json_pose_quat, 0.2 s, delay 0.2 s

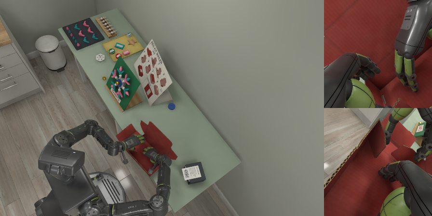R 480 -69 866, 1 2 -100, -16 99 2, 96, tips 16 -8 123, 22 106 124, 4 106 126, -13 107 122, -28 105 102. L 459 39 924, 38 -1 -93, -93 3 -38, 67, tips 16 -5 124, 21 -87 126, 4 -88 125, -12 -88 122, -28 -90 109. Base. Camera 171 -390 2444, 34 33 -88, 82 -57 10
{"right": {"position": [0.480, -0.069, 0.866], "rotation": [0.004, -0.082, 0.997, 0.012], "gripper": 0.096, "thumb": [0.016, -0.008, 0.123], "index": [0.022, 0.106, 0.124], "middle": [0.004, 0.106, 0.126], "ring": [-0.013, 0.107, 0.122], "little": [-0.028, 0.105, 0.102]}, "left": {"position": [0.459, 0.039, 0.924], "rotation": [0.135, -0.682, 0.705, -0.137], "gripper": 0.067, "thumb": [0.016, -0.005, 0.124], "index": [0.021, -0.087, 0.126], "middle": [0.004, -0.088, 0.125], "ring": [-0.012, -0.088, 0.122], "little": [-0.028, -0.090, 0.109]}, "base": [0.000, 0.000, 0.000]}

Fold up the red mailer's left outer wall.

{"right": {"position": [0.480, -0.072, 0.853], "rotation": [0.000, -0.079, 0.997, -0.010], "gripper": 0.085, "thumb": [0.015, -0.007, 0.122], "index": [0.021, 0.105, 0.124], "middle": [0.002, 0.097, 0.128], "little": [-0.028, 0.104, 0.102]}, "left": {"position": [0.460, 0.063, 0.947], "rotation": [0.142, -0.640, 0.737, -0.163], "gripper": 0.071, "thumb": [0.016, -0.003, 0.124], "index": [0.021, -0.089, 0.126], "middle": [0.004, -0.090, 0.125], "ring": [-0.012, -0.089, 0.122], "little": [-0.028, -0.092, 0.108]}}
